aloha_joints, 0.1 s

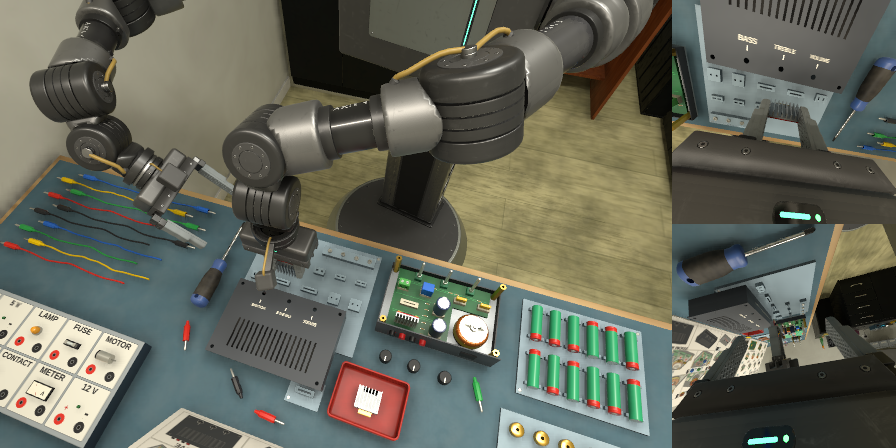R joints 83 42 -86 80 -62 39 35, 563 -186 141, -16 75 -64, -98 -20 0, 110. L joints 100 -11 -114 62 -71 20 -3, 570 -31 98, 0 0 -100, 21 -98 0, 39. Torso joints 705. Base. Camera 777 200 719, -45 -28 -85, -50 86 -2
[1.740, -0.193, -1.989, 1.089, -1.238, 0.351, -0.058, 0.35, 1.449, 0.726, -1.509, 1.402, -1.081, 0.675, 0.616, 1.00, 0.705, 0.000, 0.000, 0.000]

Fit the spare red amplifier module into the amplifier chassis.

[1.747, -0.104, -1.955, 1.230, -1.245, 0.299, -0.015, 0.26, 1.449, 0.726, -1.509, 1.403, -1.081, 0.675, 0.616, 1.00, 0.705, 0.000, 0.000, 0.000]
